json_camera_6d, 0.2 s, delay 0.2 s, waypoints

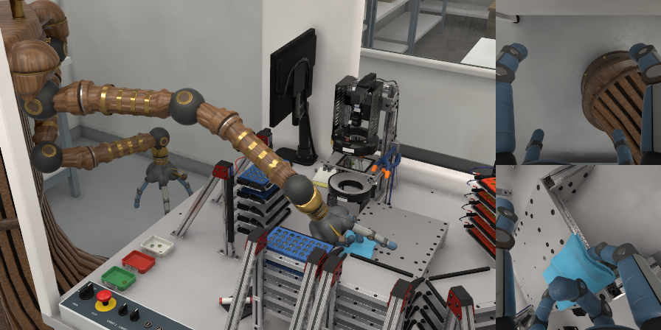R 309 252 1671, 62 66 43, -70 21 68, 81, tips 0 -127 172, 30 0 179, 0 -26 114, -47 0 179. L -333 143 2312, 0 87 50, 23 48 -84, 195, tips 0 110 179, 110 0 179, 0 -110 179, -110 0 179. Camera 1950, -1 -87 -49
{"right": {"position": [0.309, 0.252, 1.671], "rotation": [-0.354, 0.721, -0.596, -0.705, 0.213, 0.677], "gripper": 0.081, "thumb": [0.000, -0.127, 0.172], "index": [0.030, 0.000, 0.179], "middle": [0.000, -0.026, 0.114], "ring": [-0.047, 0.000, 0.179]}, "left": {"position": [-0.333, 0.143, 2.312], "rotation": [0.972, -0.120, 0.201, 0.234, 0.481, -0.845], "gripper": 0.195, "thumb": [0.000, 0.110, 0.179], "index": [0.110, 0.000, 0.179], "middle": [0.000, -0.110, 0.179], "ring": [-0.110, 0.000, 0.179]}}

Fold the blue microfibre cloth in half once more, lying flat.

{"right": {"position": [0.310, 0.243, 1.670], "rotation": [-0.354, 0.722, -0.595, -0.705, 0.213, 0.677], "gripper": 0.081, "thumb": [0.000, -0.126, 0.172], "index": [0.030, 0.000, 0.179], "middle": [0.000, -0.026, 0.113], "ring": [-0.047, 0.000, 0.179]}, "left": {"position": [-0.333, 0.143, 2.313], "rotation": [0.972, -0.121, 0.201, 0.234, 0.480, -0.845], "gripper": 0.195, "thumb": [0.000, 0.110, 0.179], "index": [0.110, 0.000, 0.179], "middle": [0.000, -0.110, 0.179], "ring": [-0.110, 0.000, 0.179]}}
